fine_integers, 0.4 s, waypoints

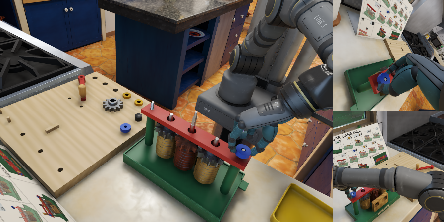R 501 204 167, -1 0 -100, 57 -82 0, 14, tips 13 20 105, 13 56 105, 5 37 53. Base. Camera 846 267 471, -63 -48 -61, -67 74 11
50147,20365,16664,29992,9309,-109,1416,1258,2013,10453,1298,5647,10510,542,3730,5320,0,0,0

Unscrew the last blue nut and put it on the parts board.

50111,20454,16714,25307,18510,-130,0,1407,3029,10196,1466,4484,10179,543,3687,5346,22,-2,0
